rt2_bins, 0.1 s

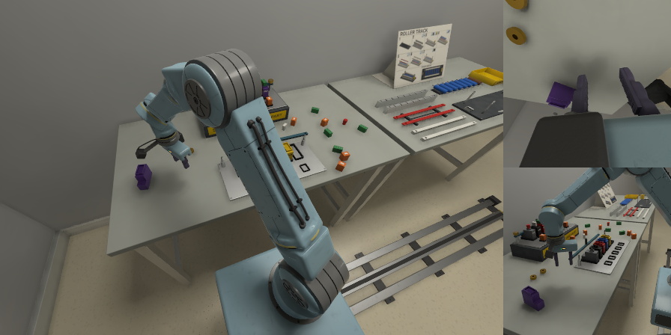R 547 239 103, 1 -1 -100, -86 -52 0, 43. Base. Head -20 50. Camera 12 158 615, 60 -23 -77, -35 -94 0

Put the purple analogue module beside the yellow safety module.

0 130 148 127 128 128 154 102 128 128 128 128 128
